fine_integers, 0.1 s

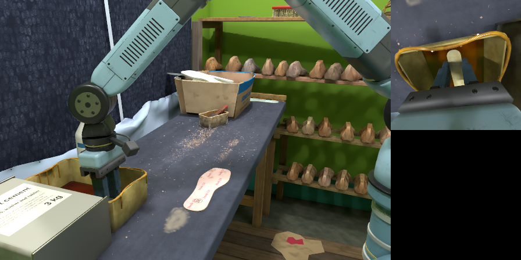R 419 642 34, -5 -5 -100, -71 70 0, 30. Camera -236 721 403, 87 -38 -31, -40 -92 0
41931,64175,3358,11816,-28359,436,3047

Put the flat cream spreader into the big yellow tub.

41970,64182,2831,11810,-28356,430,4547
